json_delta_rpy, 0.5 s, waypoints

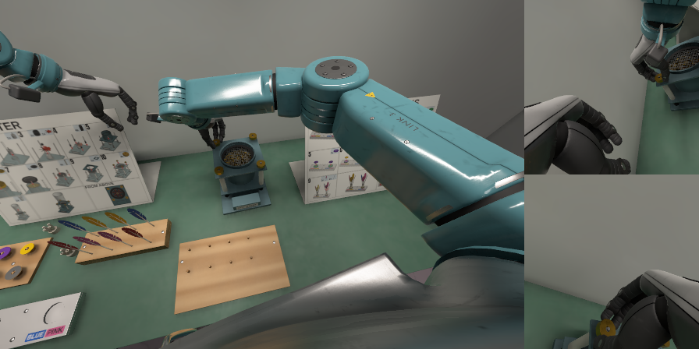R 603 -21 155, 1 0 -100, 82 -57 1, 18, tips 14 28 124, 21 61 125, 4 61 126. L 634 189 253, 0 0 -100, -59 80 0, 19, tips 15 -30 125, 21 -64 126, 4 -64 125. Base. Head -19 53. Camera 154 -24 534, 57 -20 -80, -33 -95 0

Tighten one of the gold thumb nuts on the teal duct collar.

{"right": {"position": {"x": 0.1, "y": 1.7, "z": -1.0}, "rotation": {"roll": -0.1, "pitch": 0.1, "yaw": -25.7}, "grip": 0.03, "thumb": {"thumb_x": 4.8, "thumb_y": 14.0, "thumb_z": -4.0}, "index": {"index_x": -0.6, "index_y": -9.2, "index_z": -3.0}, "middle": {"middle_x": 0.4, "middle_y": -6.3, "middle_z": -2.4}}, "left": {"position": {"x": 0.3, "y": 0.3, "z": -0.4}, "rotation": {"roll": -0.1, "pitch": 0.0, "yaw": 0.0}, "thumb": {"thumb_x": 0.0, "thumb_y": -0.1, "thumb_z": 0.0}, "index": {"index_x": 0.0, "index_y": -0.4, "index_z": 0.0}, "middle": {"middle_x": 0.0, "middle_y": -0.1, "middle_z": 0.0}}, "base": {"forward": 0.1, "left": 0.1, "turn_left": 0.0}, "head": {"pan": 0.1, "tilt": 0.0}}
